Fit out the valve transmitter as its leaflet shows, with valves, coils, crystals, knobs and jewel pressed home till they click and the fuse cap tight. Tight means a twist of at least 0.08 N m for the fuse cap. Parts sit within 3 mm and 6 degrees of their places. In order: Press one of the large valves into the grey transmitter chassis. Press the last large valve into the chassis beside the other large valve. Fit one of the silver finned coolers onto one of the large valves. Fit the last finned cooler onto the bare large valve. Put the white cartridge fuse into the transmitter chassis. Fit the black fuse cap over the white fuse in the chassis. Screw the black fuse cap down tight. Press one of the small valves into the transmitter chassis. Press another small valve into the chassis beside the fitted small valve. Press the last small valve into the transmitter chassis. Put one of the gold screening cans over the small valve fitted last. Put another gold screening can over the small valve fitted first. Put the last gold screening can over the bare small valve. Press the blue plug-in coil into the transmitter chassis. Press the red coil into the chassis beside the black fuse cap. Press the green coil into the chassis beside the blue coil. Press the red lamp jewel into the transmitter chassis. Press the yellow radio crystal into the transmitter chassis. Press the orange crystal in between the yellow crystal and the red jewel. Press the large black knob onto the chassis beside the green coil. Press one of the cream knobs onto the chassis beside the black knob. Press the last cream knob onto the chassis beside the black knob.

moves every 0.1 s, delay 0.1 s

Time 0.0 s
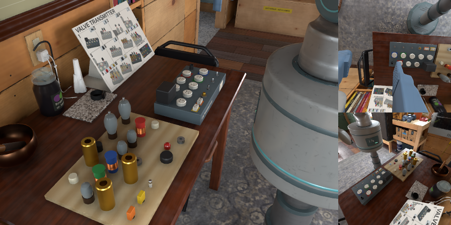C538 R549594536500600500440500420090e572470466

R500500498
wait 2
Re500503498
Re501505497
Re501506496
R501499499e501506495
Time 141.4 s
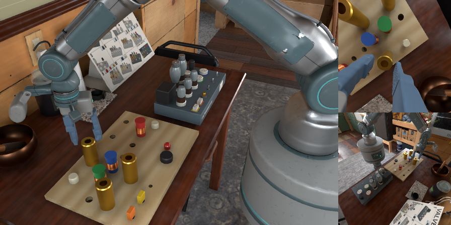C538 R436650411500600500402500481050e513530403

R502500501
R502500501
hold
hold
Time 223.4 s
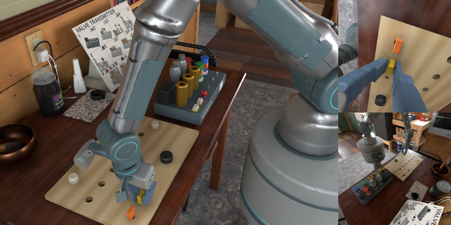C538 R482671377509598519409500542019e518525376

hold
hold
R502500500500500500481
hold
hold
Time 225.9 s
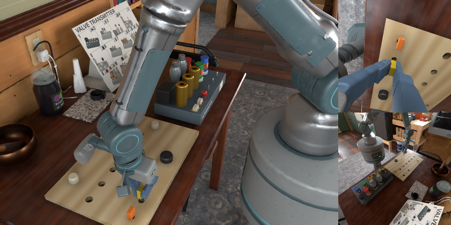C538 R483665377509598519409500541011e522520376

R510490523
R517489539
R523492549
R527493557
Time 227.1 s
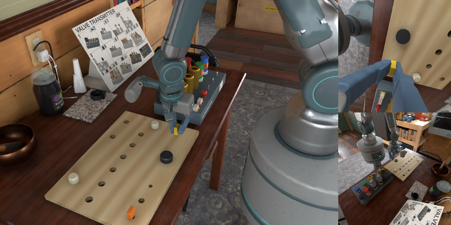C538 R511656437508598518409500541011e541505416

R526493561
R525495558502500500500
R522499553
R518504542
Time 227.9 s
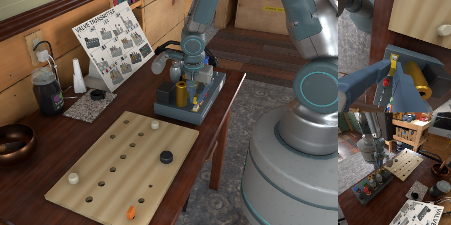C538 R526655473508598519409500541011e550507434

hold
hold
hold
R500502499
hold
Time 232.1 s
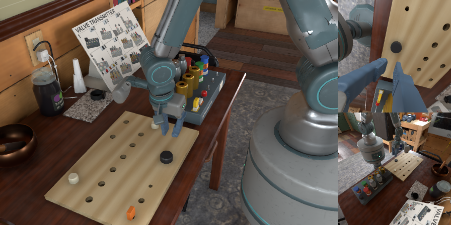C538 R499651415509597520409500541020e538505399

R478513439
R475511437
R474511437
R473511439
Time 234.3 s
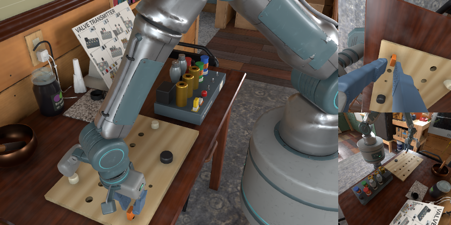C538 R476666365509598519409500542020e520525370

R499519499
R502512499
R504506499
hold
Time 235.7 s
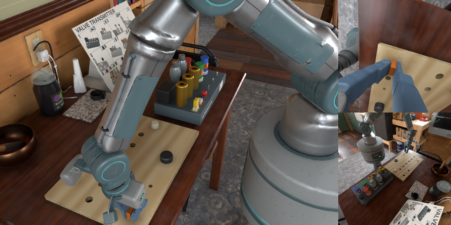C538 R477671365509598519409500541011e518528369

R501488500
R501484500
R502487499
hold
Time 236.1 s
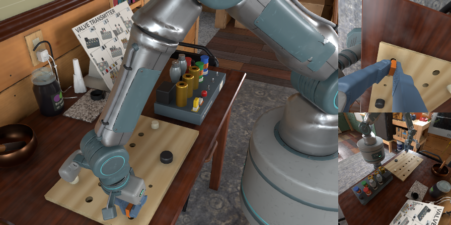C538 R477666365509598519409500541011e521524370

R501499500
hold
hold
R508494511
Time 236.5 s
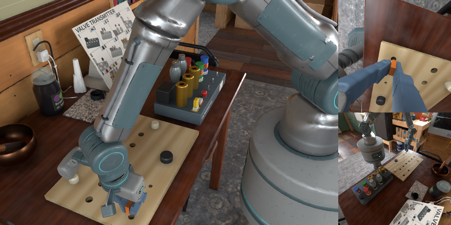C538 R477665365509598519409500541011e521524370

R514488523
R520485537
R524487547
R526488554
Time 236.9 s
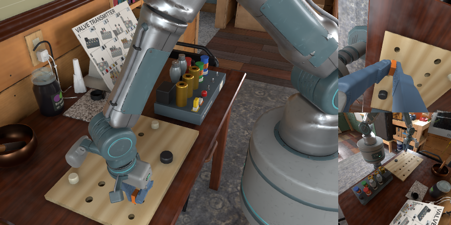C538 R482661375509598519409500541011e526516378

R527487557
R527488557
R526489556
R525489556
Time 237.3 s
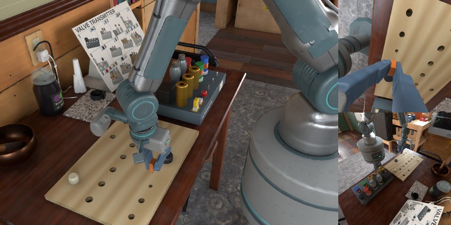C538 R493655398509598518409500541011e533509392

R525488557
R525489559
R525489559
R526489558
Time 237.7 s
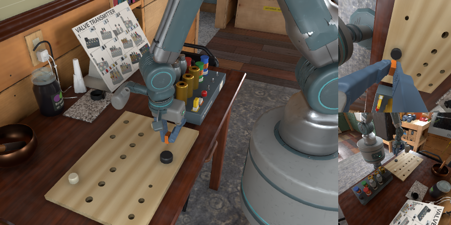C538 R503651422509598518409500541011e541503405

R526487557
R527487557
R527487558
R527488560
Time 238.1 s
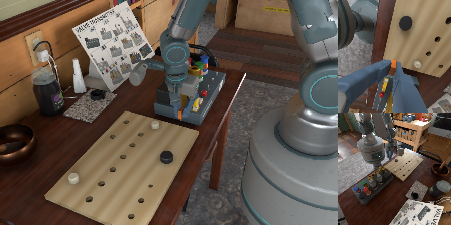C538 R514645445508598518409500541011e552500416

R527489561
R527491561
R526495558
R523511550
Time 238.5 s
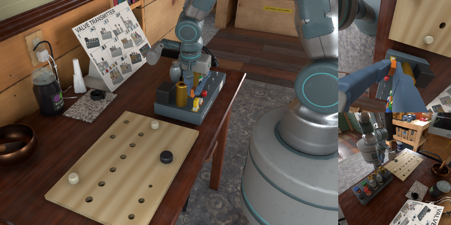C538 R525641470508598518409500541011e560499426

R518527539
R510535523
R502531508
R499519500
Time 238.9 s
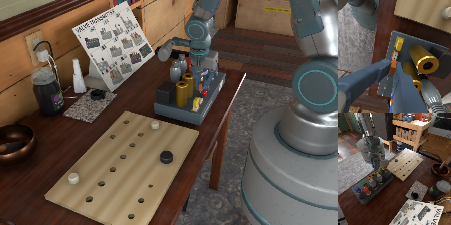C538 R532651483509598518409501542011e555506439

hold
hold
R500501499
R500502499
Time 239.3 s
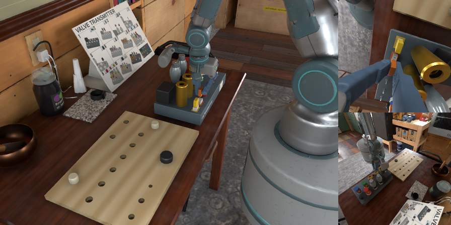C538 R531654483509598519409500541011e554507439

R500504499500500501500
R500506499
R500508499
R500509499
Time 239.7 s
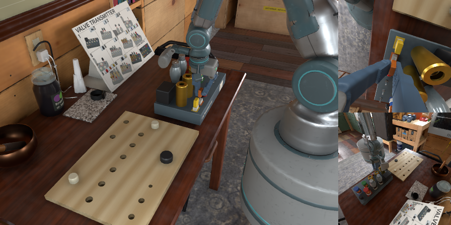C538 R531656483508598519409499541011e553508441

R500511498
R500512498
R500509499
hold
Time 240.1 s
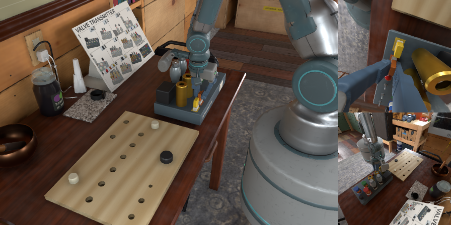C538 R531659483508598519409500541011e551510442

hold
R500504500
R499503500500500500514
R499503500500500500507
hold
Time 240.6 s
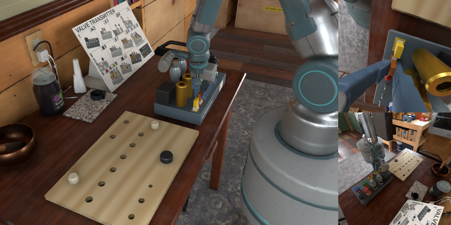C538 R531659483508598520409500541012e551511442

hold
hold
hold
R501498499
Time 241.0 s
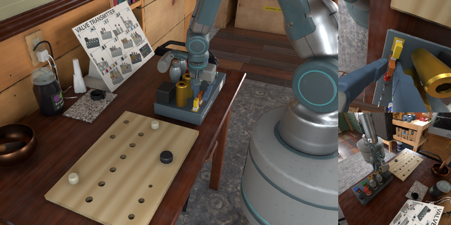C538 R530660483508598519409500541018e551511443

R500485499
R500470498
R497456492500500501500
R493454484499501502500
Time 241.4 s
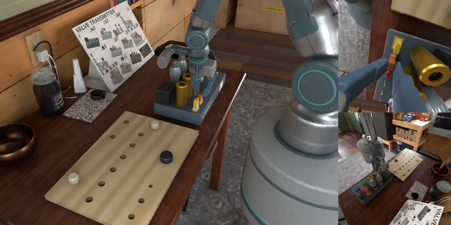C538 R530651483508598520409499541018e557504435

R483470465498502502500
R474492448496503503531
R469511438495504503500
R469520438495505504500
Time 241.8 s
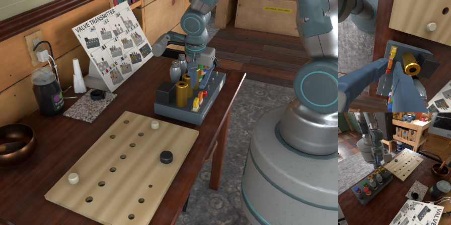C538 R522641468505599516410497544018e558499423

R469523439495505504500
R468522441495504505500
R469522440495504505500
R470523440495504505500
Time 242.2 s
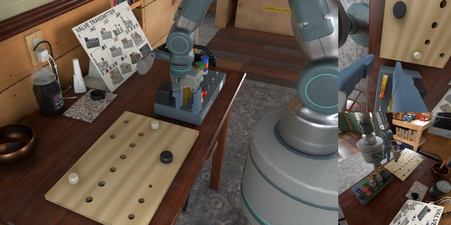C538 R509649444500599511414495550049e547502417

R472526443495504505500
R474528449495504505500
R482532464
R491533479497501502500
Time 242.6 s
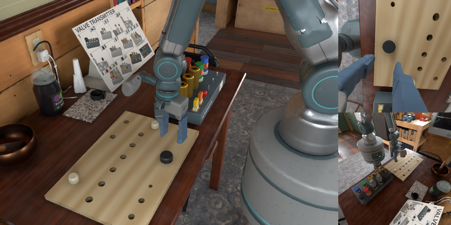C538 R497659422495600506417493556049e534509409

R497523491
hold
hold
R502501500
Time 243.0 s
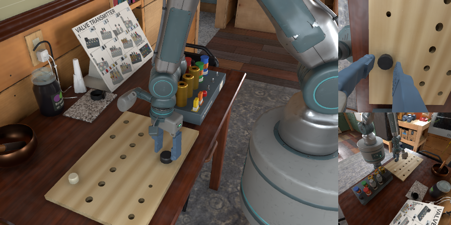C538 R495666419494600504417493556049e529513410

hold
hold
hold
R501502500
hold
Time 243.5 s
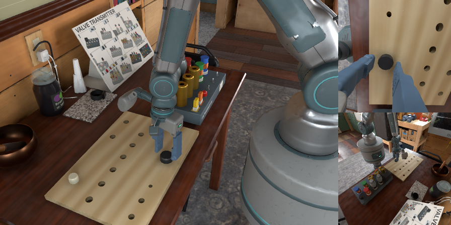C538 R495667419494600504417493556049e529513410

R501501500
hold
hold
R501506500
R501511501501501500500
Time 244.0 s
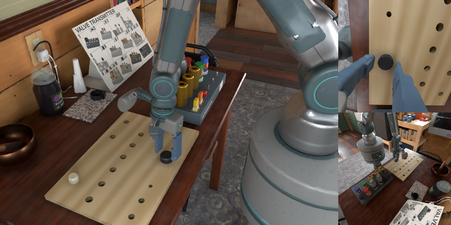C538 R495667419494600504417493556049e528514410

R501514501
R502513499500500500500
R503509498
R503505498
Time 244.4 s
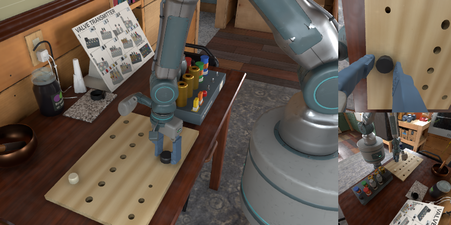C538 R495672419495600504418493556049e524517411

hold
hold
R502501500
R502501500500500500460
R502501500500500500460
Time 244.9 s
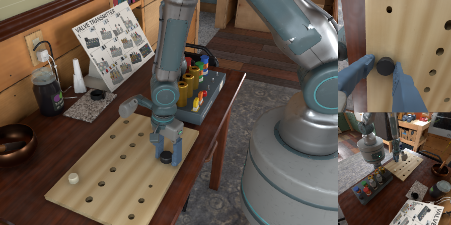C538 R496672418495600504418493556049e524518410

R502501500500500501460
R502501500500500501460
R501500500500500500490
R501501500500500500490
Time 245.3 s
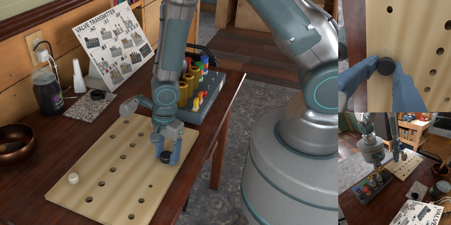C538 R496672418494600504418493556040e524517411

R501499500500500500490
R502496500
R501492500
R501489501
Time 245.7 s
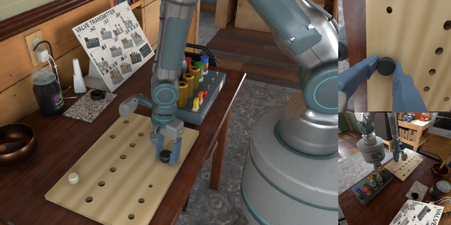C538 R496671418494600504418493556039e526516410

R501490501
R501494501
hold
hold
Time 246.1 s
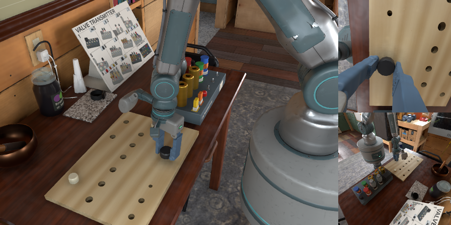C538 R496668419494600504418493556039e528514410

R501501500
R501493500
R501478500
R503461503
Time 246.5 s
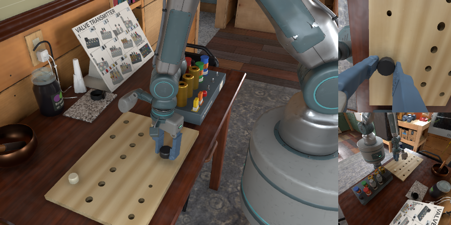C538 R495666419494600504418493556039e531511409

R506449507500502500500
R512451521500505500500
R519462540500509500500
R526476556500512499500
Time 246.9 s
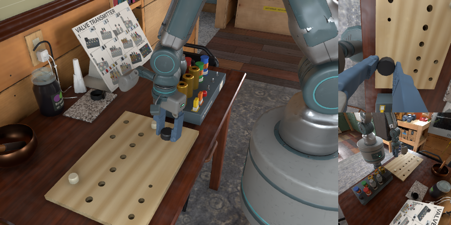C538 R499646424494600504420492560039e550499410

R530486563500514499500
R532492563501515499500
R531495563502515499500
R532496562502515499500
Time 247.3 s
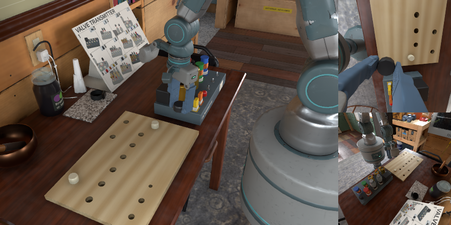C538 R510640449495600504434493574039e559497420

R533498562501515499500
R533498562501515499500
R532498562502515499500
R531497562502514499500
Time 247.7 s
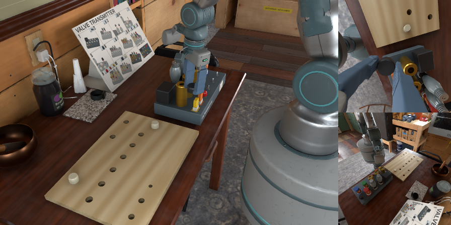C538 R523638474496600505451494587039e565499430

R531497562501514499500
R531498563501515499500
R531499562501515499500
R530502561501515499500
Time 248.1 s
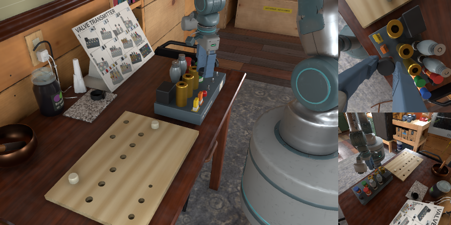C538 R536637500497600506469494595039e569503442

R529506559501515499500
R525519550502513499500
R519537536502509499500
R511547520
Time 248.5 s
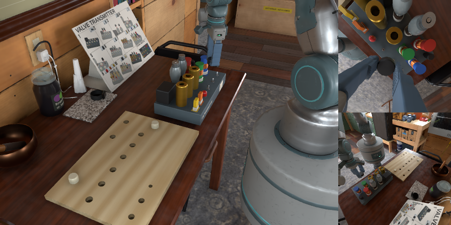C538 R547641522499600506488494599039e571512457

R504545510
R500532503501501500500
R500516500
hold
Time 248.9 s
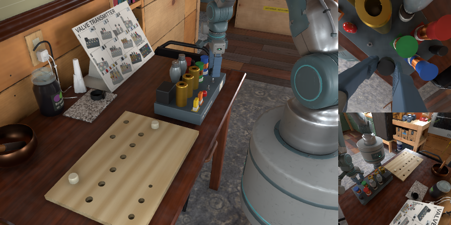C538 R548657526500600507491493599039e569520465

hold
hold
hold
R500501498
R499500497
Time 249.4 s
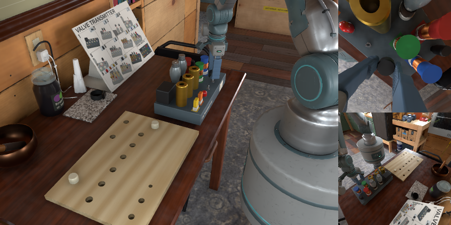C538 R548657526499600507491493599039e569520465

hold
hold
hold
R501503498
R501506498500499500500
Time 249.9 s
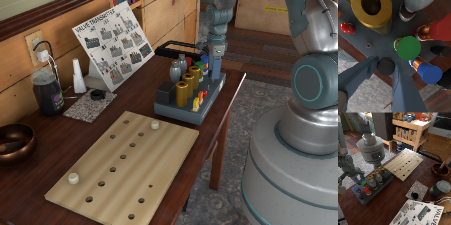C538 R548657526499600507491493599039e569520465

R501508498
R500508499
R500505499
hold
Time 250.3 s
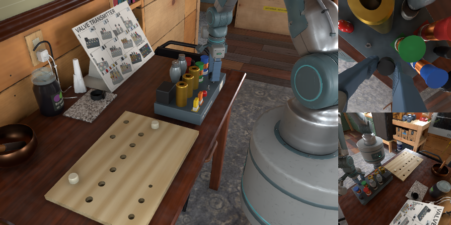C538 R548660525500600507490493599039e569521466

hold
R500504500
R500508499500500500500
R500511499
